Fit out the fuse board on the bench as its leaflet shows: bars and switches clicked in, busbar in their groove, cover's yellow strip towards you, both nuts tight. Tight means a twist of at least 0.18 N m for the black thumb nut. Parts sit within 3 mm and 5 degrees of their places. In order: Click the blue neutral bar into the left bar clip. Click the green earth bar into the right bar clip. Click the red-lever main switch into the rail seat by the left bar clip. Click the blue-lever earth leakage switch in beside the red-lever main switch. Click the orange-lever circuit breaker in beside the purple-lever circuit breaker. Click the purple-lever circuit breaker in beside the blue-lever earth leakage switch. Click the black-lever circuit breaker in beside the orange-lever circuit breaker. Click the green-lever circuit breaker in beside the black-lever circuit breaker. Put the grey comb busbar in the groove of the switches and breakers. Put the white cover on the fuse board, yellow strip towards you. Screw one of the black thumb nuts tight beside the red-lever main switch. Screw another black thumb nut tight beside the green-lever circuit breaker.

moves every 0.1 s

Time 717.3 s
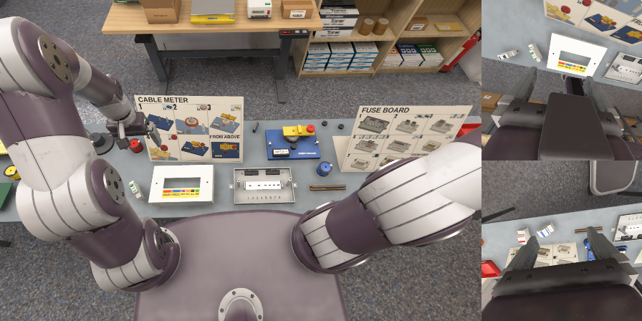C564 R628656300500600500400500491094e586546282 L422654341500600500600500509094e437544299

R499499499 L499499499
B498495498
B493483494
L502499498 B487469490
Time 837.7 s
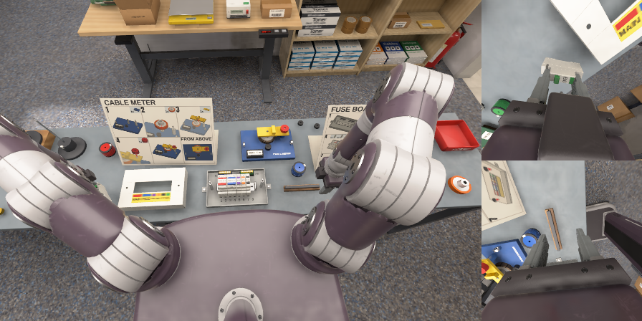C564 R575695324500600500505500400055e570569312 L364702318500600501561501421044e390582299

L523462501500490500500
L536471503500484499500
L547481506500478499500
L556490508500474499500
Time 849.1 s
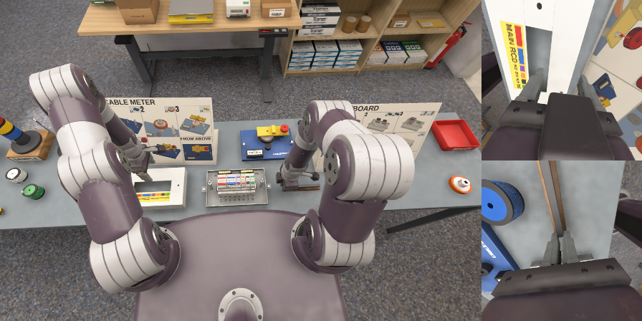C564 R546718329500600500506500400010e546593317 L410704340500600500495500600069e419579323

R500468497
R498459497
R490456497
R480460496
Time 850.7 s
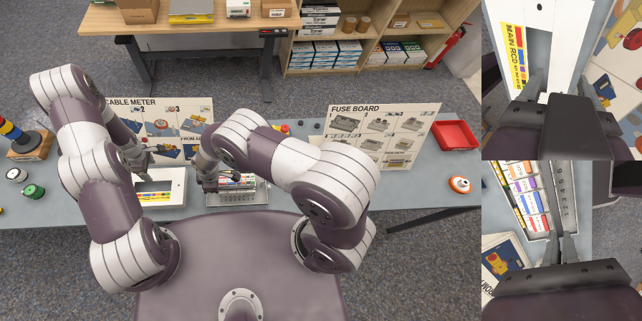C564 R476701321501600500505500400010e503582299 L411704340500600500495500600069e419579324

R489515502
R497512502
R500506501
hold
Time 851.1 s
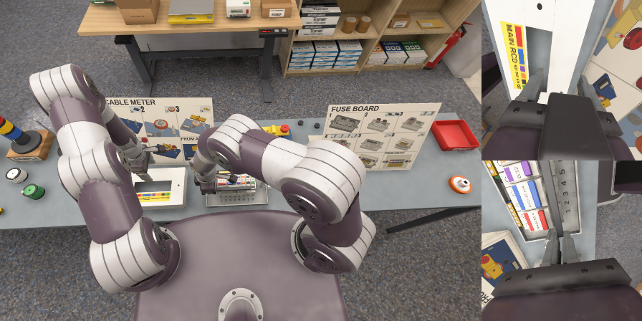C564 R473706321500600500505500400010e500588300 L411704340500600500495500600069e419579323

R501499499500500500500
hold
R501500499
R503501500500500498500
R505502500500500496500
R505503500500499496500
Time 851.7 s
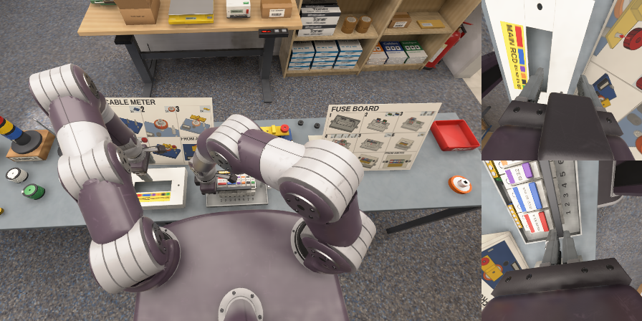C564 R474707322503600500505500400010e499588301 L410704340500600500495500600069e419579323

R503504500
R502504500500500501500
R502504499500500502500
R502503499500500503500
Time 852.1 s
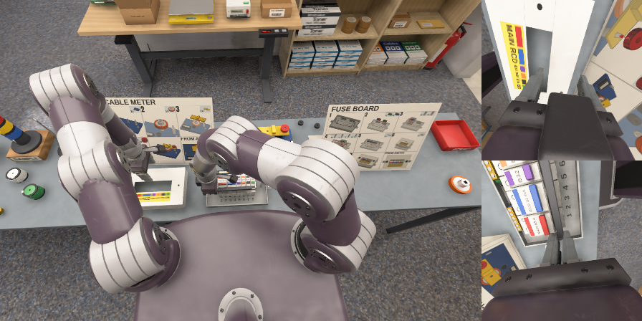C564 R475709322504600500506500400010e499590301 L411704340500600500495500600069e419579323

R501503499500500503500
R501503499
R501503499500500501500
R501502499
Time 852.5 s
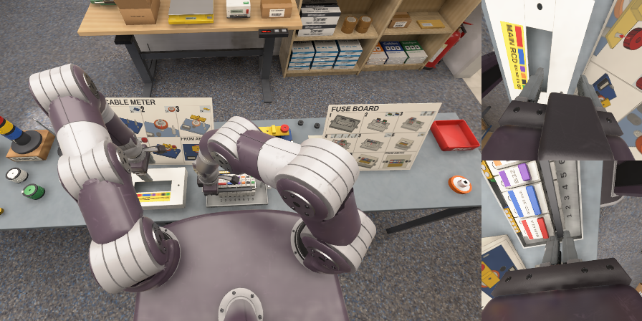C564 R475710322501600500506499400010e500591302 L410704340500600500495500600069e419579323

R501499499
hold
hold
hold
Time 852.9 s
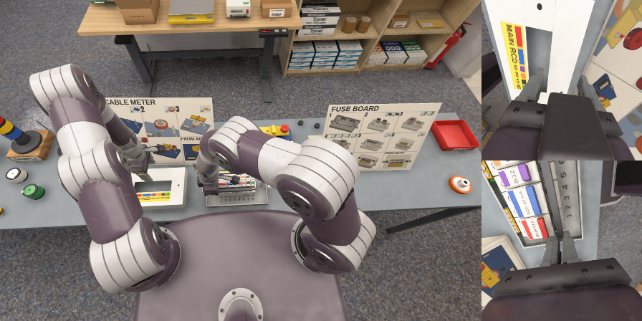C564 R475710322500600499506499400010e500591302 L411704340500600500495500600069e419579323

hold
hold
R501499499500500500515
R501499499500500500510
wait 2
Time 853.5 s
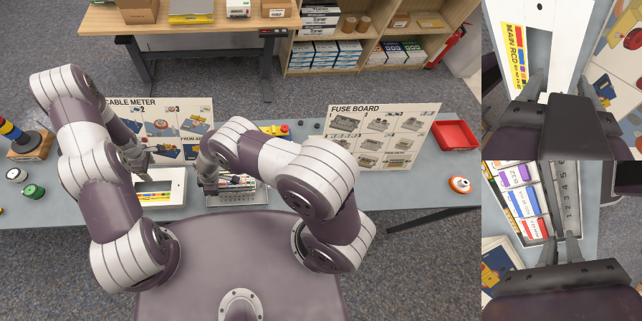C564 R475710322500600499506499400020e500591302 L411704340500600500495500600069e419579323

R500499499
R494498498500500501500
R488497497
R491497495
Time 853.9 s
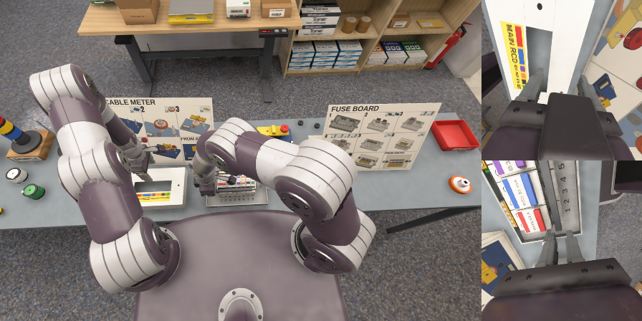C564 R472710321500600500506500400020e498591301 L410704340500600500495500600069e419579323

R497498492
R502499489
R506500489
R509499493
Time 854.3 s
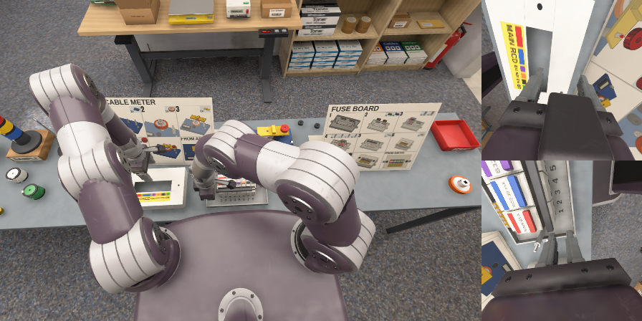C564 R472710317500600500506500400020e498590299 L411704340500600500495500600069e419579324

R510499497
R509499499
R507499499
R505499499
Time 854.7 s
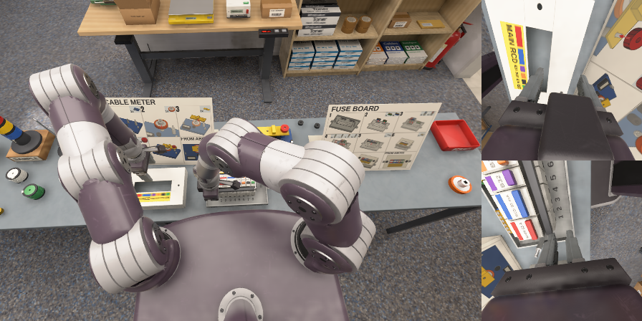C564 R475709317499600499506499400020e500589299 L411704340500600500495500600069e419579323

R502499499
R498497499
R495495498
R496495499
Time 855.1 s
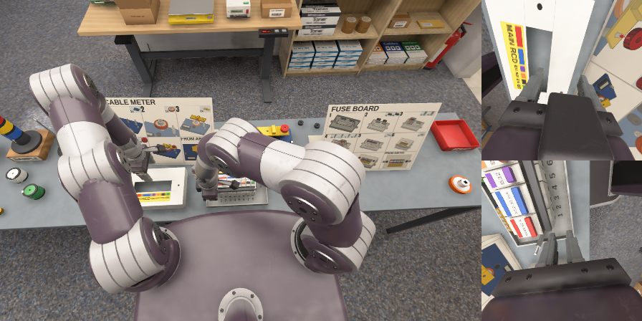C564 R474708317500600499506499400020e499588299 L411704340500600500495500600069e419579323

hold
hold
R501500499
R501499499 L501500499
R500492498 L503507499
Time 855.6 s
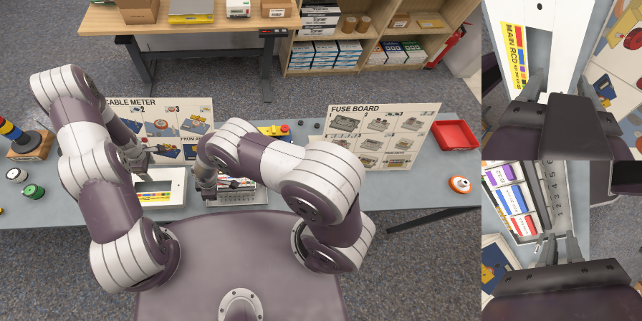C564 R474708317500600499506499400020e499588299 L411705340500600500495500600069e419580324

R502485498 L505514499
R509479501 L505516499
R518476504 L504515498
R531478508 L503511499
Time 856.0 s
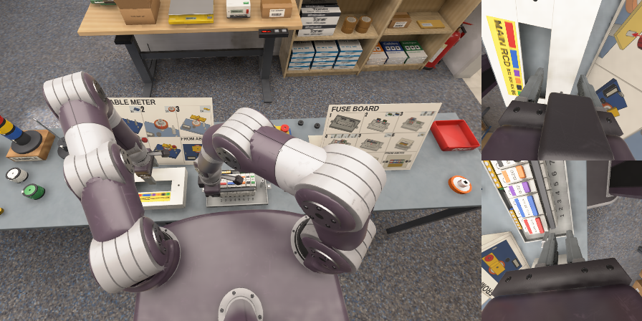C564 R479699318499600500506500400020e503580298 L412712340500600500495500600069e419586326

R544483512 L502508499500499500460
R554492514 L501503500500499500460
R560500515 L501500499500500500460
R563503516 L501500499500500500490
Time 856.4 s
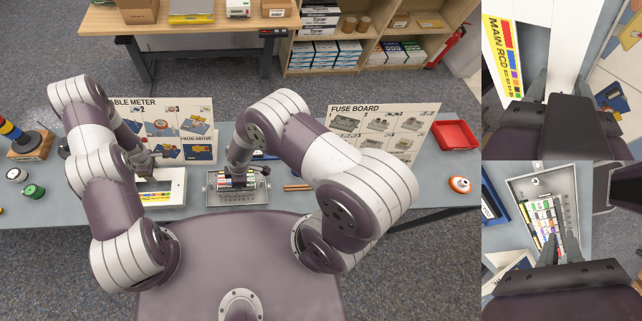C564 R502696325499600499506499400020e516574303 L412713340500600500494500600057e419588327

R564503516 L501500499500500501490
R564503516 L501500499500500501490
R564503516501500498500
R563503515
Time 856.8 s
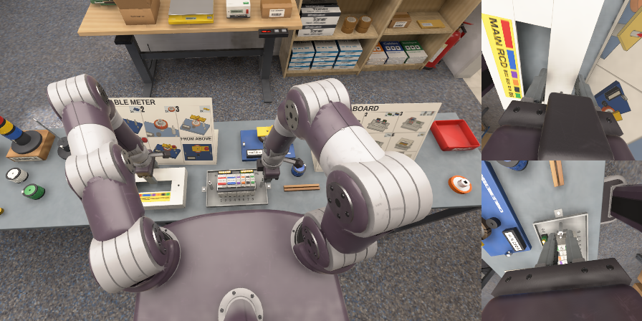C564 R525697331498600499506499400020e533574310 L412713340500600500494500600057e419588326

R561504512e538505508
R556504502e536504501
R551502489e532501496
R543502472e528498489
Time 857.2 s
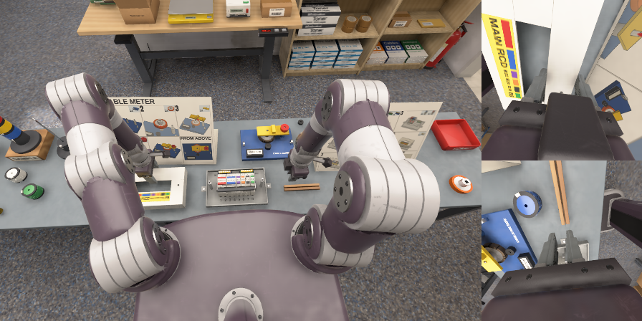C564 R551698331499600500506500400020e549574311 L412713340499600500494500600057e419587326

R536503459
R528503455
R522503458
R515502468e517499494
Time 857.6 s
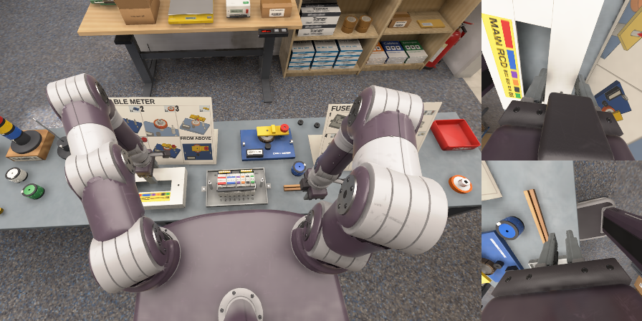C564 R562699316500600500506500400020e559573305 L412713340499600500494500600057e419587327

R509501479e513499499 Le500500500
R505500490e506500497
hold
hold
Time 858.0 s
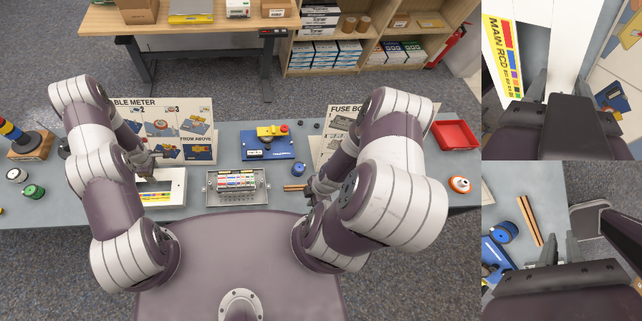C564 R565701310500600500506500400020e563574305 L412714340499600500494500600057e418588327

hold
hold
hold
L499493499
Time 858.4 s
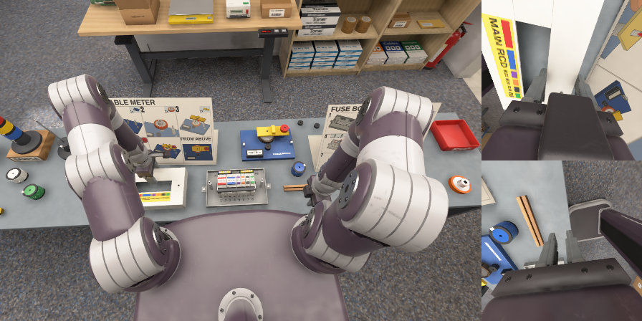C564 R565701310500600500506500400020e563574305 L412713340499600500494500600057e419588327

L499483499
R500499499 L499469500
L500457499
L504449499
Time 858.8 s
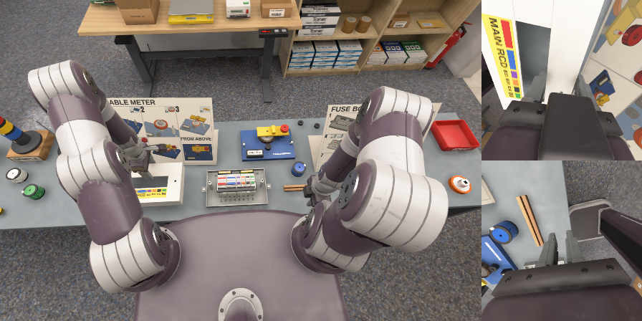C564 R565701310500600500506500400020e563574304 L412699340499600500494500600057e420577323

L511448498
L523459499
L535472501
L548484502
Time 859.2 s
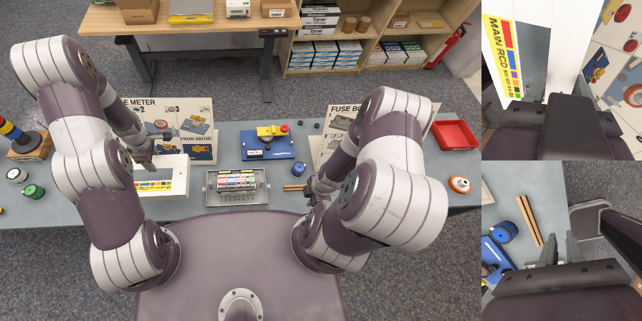C564 R565701310500600500506500400020e563574305 L421685340499600500494500600057e430562318

L558492503
L564496502
L564498501
L564500500500501499500
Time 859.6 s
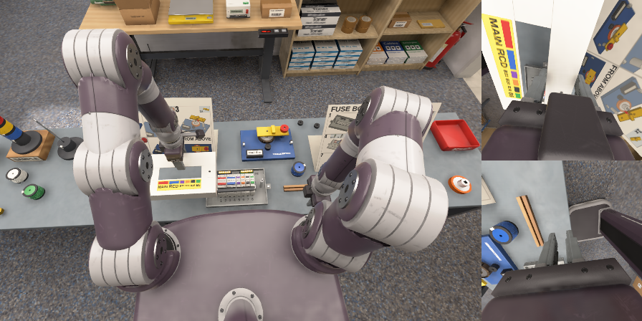C564 R564701310500600500506500400020e562574305 L447683342499600500494500600057e448559320

L564501501
L565500501
L564498501
L562499501
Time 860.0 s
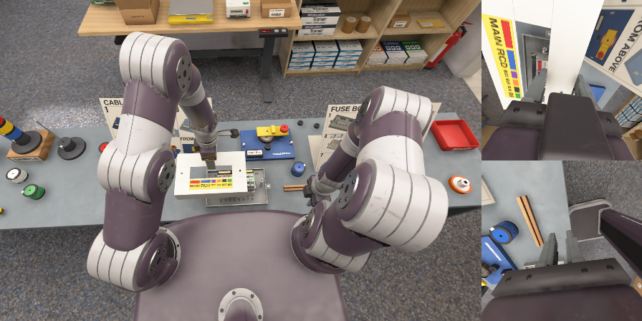C564 R564701310500600500506500400020e562574305 L477683343498600500494500600057e468560319

L558504501
L545515500
L531525499
L517532500
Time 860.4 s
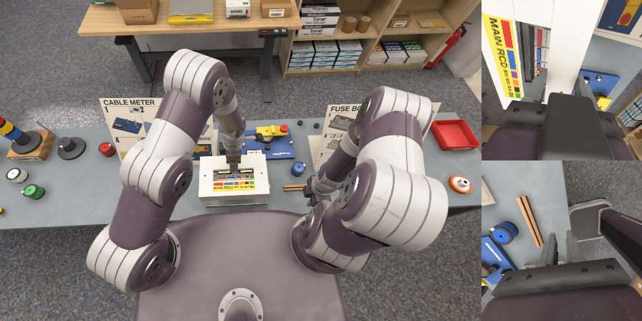C564 R564701310500600500506500400020e562574305 L494691344499600500494500600057e482568319

L507533500
L502526499
L500517498
L499507498
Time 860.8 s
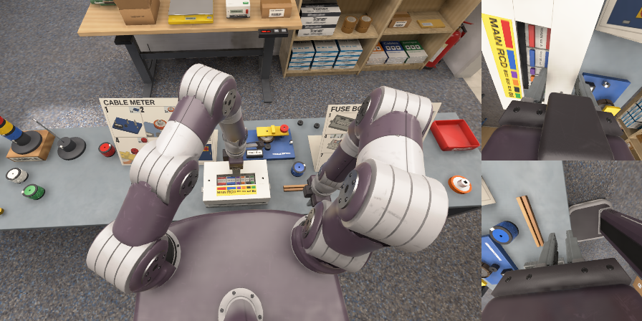C564 R564701310500600500506500400020e562574305 L496702343499600500495500600057e485578322

hold
hold
L499500499
L499503500
L498504499
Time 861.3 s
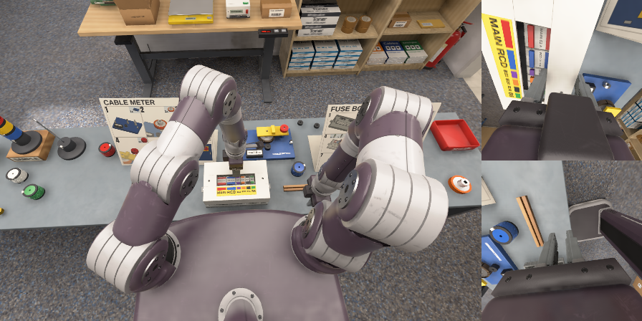C564 R564701310500600500506500400020e562574305 L496703344499600500495500600057e485580323

hold
L499500500
L500501500
L500503499
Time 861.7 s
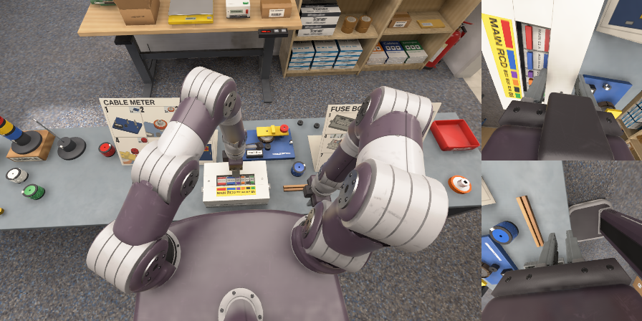C564 R564701310500600500506500400020e562574305 L495704344499600500494500600057e485581323

L499503499
L499502499
L499501499
L499501499
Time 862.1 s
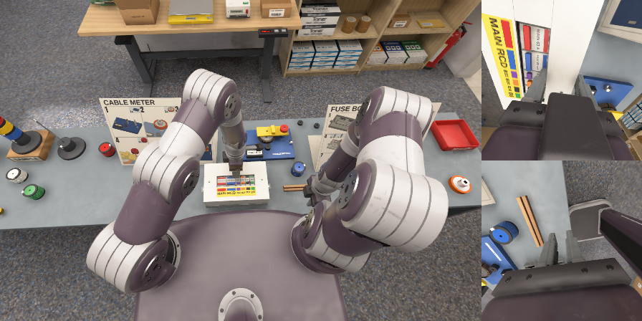C564 R564701310500600500506500400020e562574305 L495706344499600500494500600057e486582324

L499502499
hold
L499498499
hold
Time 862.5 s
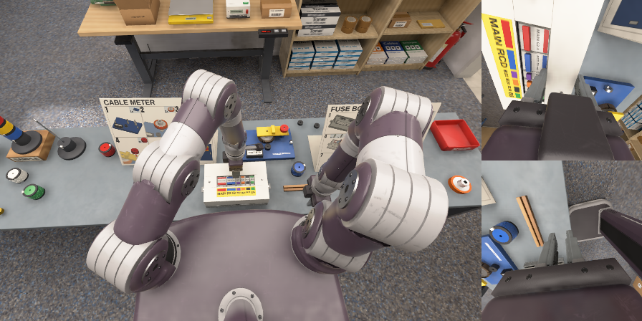C564 R564701310500600500506500400020e562574305 L495706344500600500494500600057e486583324

hold
hold
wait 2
L499499499499500500509
hold
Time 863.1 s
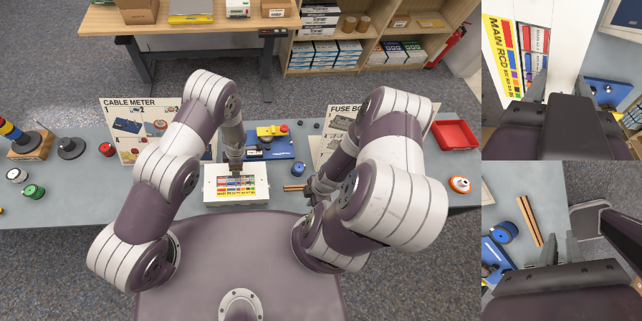C564 R564701310500600500506500400020e562574305 L495706344499600500494500600057e486583324

hold
L499499499501501500514
L499499499501501500508
L500499498500500500497
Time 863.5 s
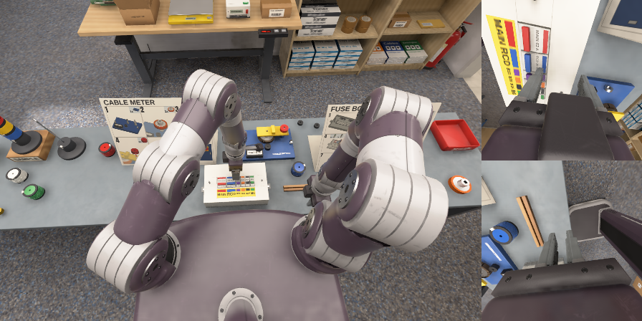C564 R564701310500600500506500400020e562574305 L495706344499600500495500600065e486583324

hold
L499499499500500500497
hold
hold
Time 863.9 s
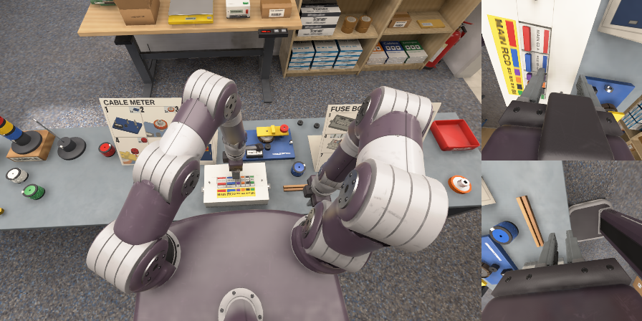C564 R564701310500600500506500400020e562574305 L495706344499600500495500600065e486583324

hold
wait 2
L499494500500501500500
L497487501500504500500
L493478504500510500500
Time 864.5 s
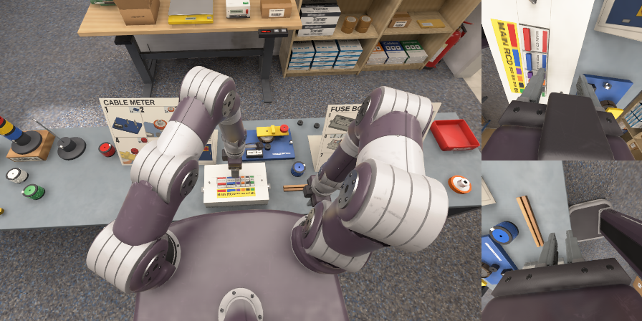C564 R564701310500600500506500400020e562574305 L494702344499600500500500600065e485580323

L489472508500517500500
L485466513500526500500
L481463515499533500500
L478462519499537500500
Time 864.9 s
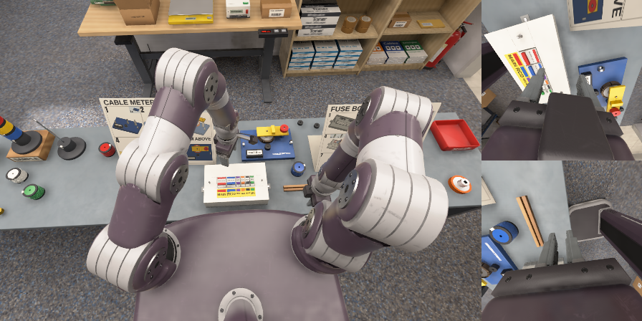C564 R564701310500600500506500400020e562574305 L488688351500600500541500591065e478569321

L478465520500538500500
L480468518500535500500
L484472515500529500500
L489480510500520500500
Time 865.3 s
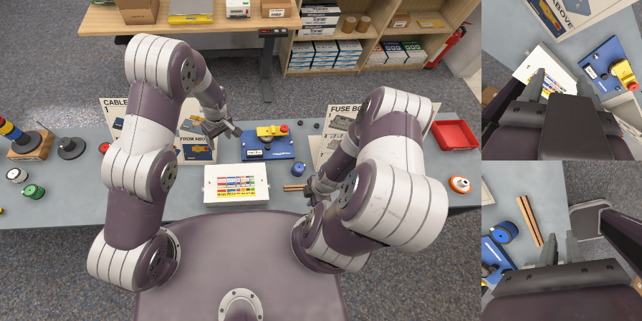C564 R564701310500600500506500400020e562574305 L480675358500600500578500562065e470561319

L493488506500512500500
L496494502500506500500
L498497500
hold
hold
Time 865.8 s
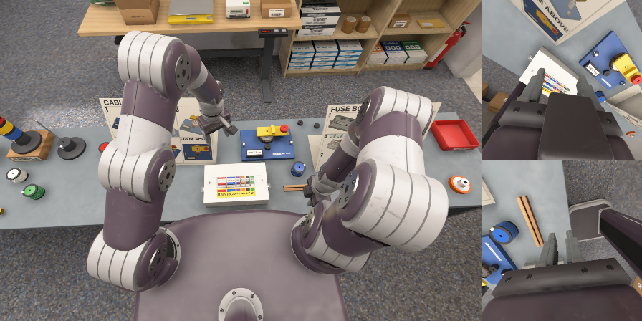C564 R564701310500600500506500400020e562574305 L479673359500600500583500555065e468560318

B501498500
B503491500
B507482499
B510473498
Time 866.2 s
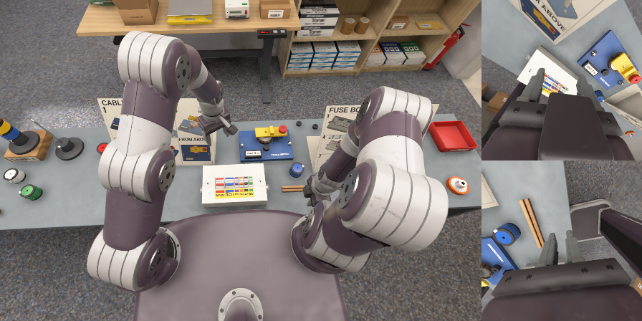C564 R565700310500600500506500400020e565574306 L480673360501600500583499556065e471560320

B513464498
B516455498
B519449498
B521444497
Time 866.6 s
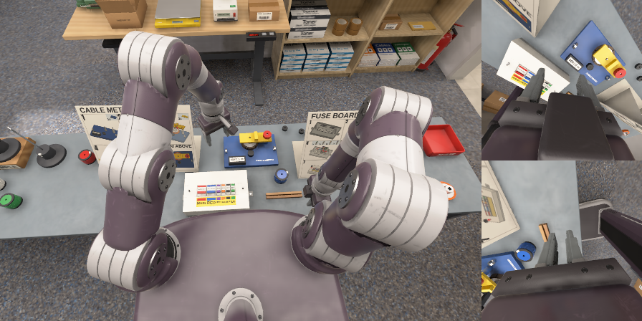C564 R565701310500600500506500400020e566574306 L480673360500600500583500556065e472560320

B522440497
B523437497
B523437497
B523437497
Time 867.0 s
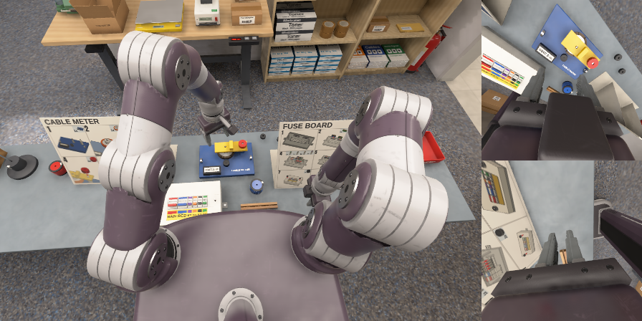C564 R564701310500600500506500400020e562574305 L479673359500600500583500556065e468560318

B523439497
B522442497
B519448497
L498499499500500500500 B516455498
